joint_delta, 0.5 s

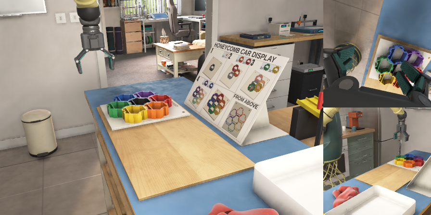R joints 136 -15 34 87 -17 -50 167, 709 210 186, -1 0 -100, 86 -51 -1, 112. Torso joints 655. Base. Camera 17 -687 451, 72 59 -37, 62 -78 -4

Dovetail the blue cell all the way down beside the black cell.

done
